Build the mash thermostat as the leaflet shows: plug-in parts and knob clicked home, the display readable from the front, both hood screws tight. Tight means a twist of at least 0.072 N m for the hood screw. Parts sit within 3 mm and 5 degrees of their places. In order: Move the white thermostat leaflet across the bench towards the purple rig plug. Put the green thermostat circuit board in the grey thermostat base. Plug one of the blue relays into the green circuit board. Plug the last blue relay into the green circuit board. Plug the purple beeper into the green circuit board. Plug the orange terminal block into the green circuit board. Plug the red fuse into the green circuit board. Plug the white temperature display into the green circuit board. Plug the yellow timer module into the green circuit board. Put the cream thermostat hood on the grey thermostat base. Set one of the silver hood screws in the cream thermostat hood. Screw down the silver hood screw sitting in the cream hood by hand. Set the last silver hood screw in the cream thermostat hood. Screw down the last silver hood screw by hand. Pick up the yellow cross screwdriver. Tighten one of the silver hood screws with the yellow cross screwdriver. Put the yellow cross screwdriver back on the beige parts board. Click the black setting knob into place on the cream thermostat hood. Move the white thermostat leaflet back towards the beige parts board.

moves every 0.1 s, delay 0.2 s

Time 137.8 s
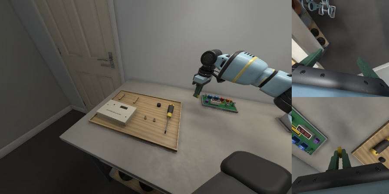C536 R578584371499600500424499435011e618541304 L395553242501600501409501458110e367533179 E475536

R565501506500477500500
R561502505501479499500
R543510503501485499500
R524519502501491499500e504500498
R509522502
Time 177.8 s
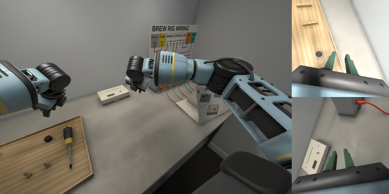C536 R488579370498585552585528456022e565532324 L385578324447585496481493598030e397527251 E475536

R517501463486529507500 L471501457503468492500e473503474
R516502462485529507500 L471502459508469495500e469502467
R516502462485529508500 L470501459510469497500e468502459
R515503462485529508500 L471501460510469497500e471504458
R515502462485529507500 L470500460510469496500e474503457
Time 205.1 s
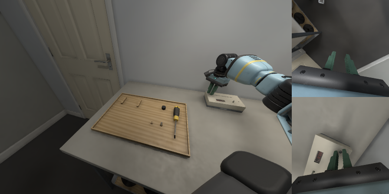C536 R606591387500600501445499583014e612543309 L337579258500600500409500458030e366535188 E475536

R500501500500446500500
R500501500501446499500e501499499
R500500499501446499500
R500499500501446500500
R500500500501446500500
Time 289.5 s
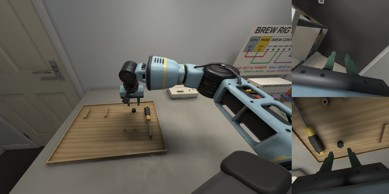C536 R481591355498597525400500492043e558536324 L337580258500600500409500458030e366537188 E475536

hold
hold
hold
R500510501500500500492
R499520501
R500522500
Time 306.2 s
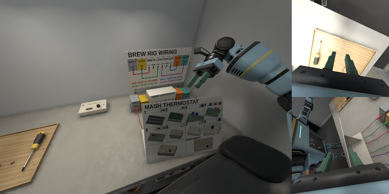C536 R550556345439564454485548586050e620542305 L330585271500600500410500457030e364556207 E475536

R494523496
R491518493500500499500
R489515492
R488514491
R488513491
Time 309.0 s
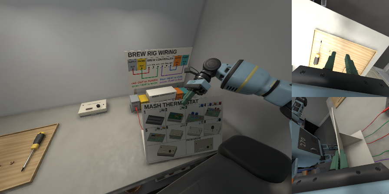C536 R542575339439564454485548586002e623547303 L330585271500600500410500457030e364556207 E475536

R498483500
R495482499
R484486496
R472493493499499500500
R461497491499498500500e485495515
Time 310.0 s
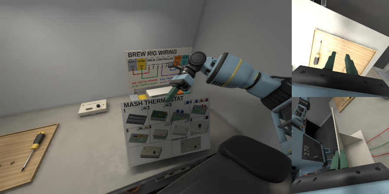C536 R516567333440564451482548586002e611544314 L330585271500600500410500457030e364556207 E475536

R453500490500498500500e469494519
R453500489499498500500
R454499490499498499500
R454499491
R453500491500498500500
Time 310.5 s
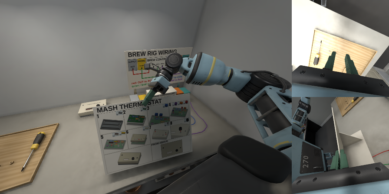C536 R491568327443564449479549585002e593542324 L330585271500600500410500457030e364556207 E475536

R454500492
R454500493500498500500e460496509
R455500494499498500500e458495507
R455500494499498500500
R455501495
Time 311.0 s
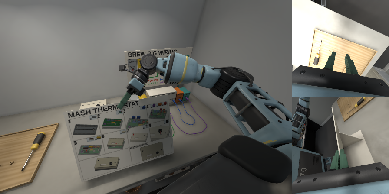C536 R466568323444564447476548584002e571540330 L330585271500600500410500457030e364556207 E475536

R455500495500499500500
R456500495500498500500
R455500495
R455500496500499500500e452498491
R455500496500498501500e451498488
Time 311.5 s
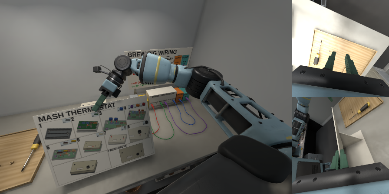C536 R442569320447564445473549583002e546541330 L330585271500600500410500457030e364556207 E475536

R457500496e452499485
R468505497499499500500
R479507498
R491511500
R497511500500500500500
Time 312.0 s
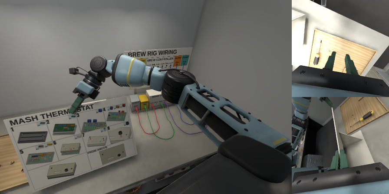C536 R422571318448564443470549582002e525542323 L330585271500600500410500457030e364556208 E475536

R501507500
R501502500
hold
hold
hold
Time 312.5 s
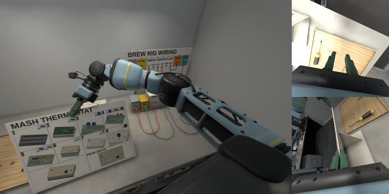C536 R422574318448564444470548582002e524543323 L330585271500600500410500457030e364556207 E475536

R500503500
R500507500
R500508500
R501506500
R501504500
hold
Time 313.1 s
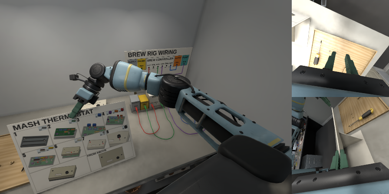C536 R421577318448564443470549582002e523545323 L330585271500600500410500457030e364556207 E475536

hold
R500503499501500500537
hold
hold
hold
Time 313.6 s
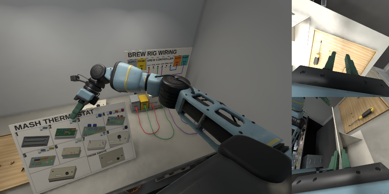C536 R422578317448564443471549582024e524546323 L330585271500600500410500457030e364556208 E475536

hold
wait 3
R505493506
R511485512
R515480516
R517481516
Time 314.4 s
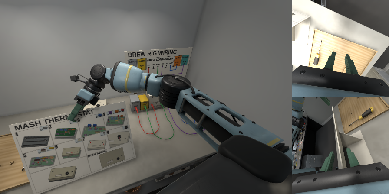C536 R422577318448564443471549582039e524545323 L330585271500600500410500457030e364556208 E475536

R520480515
R524479512e521487507
R533479505e534486510
R542479499
R546478496
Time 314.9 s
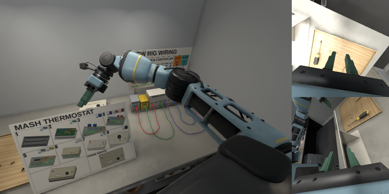C536 R434565327448564444471549582039e536538327 L330585271500600500410500457030e364556207 E475536

R545479496
R536483496
R525489497
R513495498
R504498499
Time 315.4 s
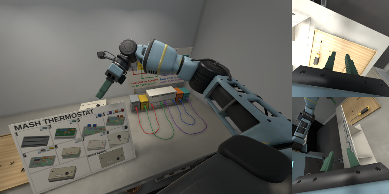C536 R455555325447564444471548583039e557535330 L330585271500600500410500457030e364556207 E475536

hold
hold
hold
hold
hold
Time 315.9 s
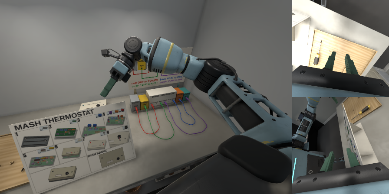C536 R458554325448564444471549582039e558535330 L330585271500600500410500457030e364556207 E475536

R500501501
hold
hold
hold
hold
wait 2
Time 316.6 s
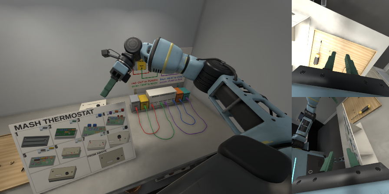C536 R458554325448564444471549582039e558535330 L330585271500600500410500457030e364556207 E475536

hold
hold
hold
hold
hold
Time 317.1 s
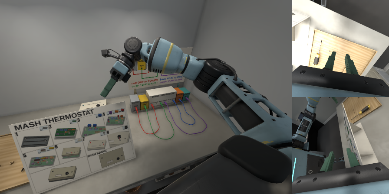C536 R458554325448564444471549582039e558535330 L330585271500600500410500457030e364556207 E475536

done
